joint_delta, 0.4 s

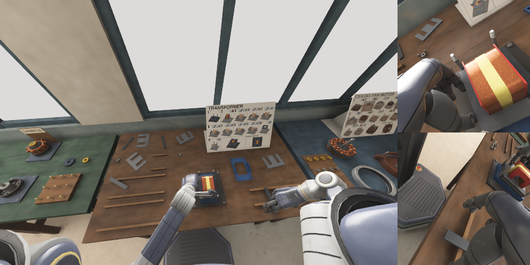R joints -62 -54 72 88 87 -89 -115, 206 -387 853, -2 0 -100, -2 100 0, 96, tips 15 -12 123, 24 105 124, 7 106 126, -10 40 66, -21 39 59. L joints 9 -16 -47 102 -27 -56 43, 338 -24 844, -1 -19 -98, -100 3 0, 23, tips 15 -20 124, 15 -73 125, 6 -43 74, -10 -40 66, -21 -40 59. Torso joints 680. Base. Camera 108 -9 1541, 65 -7 -76, -10 -99 0

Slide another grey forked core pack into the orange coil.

Rt500500500i500500500m500500500r500500499l500500500 L497484526523514502467501t503500500i500500500m500500499r500500500l500500500 B500500500
